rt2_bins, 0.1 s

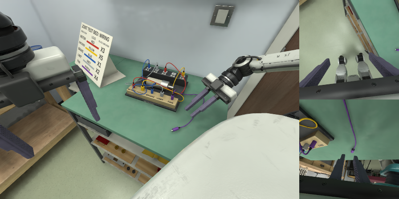R 291 -415 80, 23 71 -67, -97 23 -9, 28. L 372 -10 245, 0 0 -100, 0 -100 0, 128. Base. Head -40 44. Camera 132 -53 491, 55 -47 -69, -65 -76 0

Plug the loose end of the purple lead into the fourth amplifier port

0 127 130 122 136 130 125 200 128 128 128 128 128 128 0 128 128 128 128 128
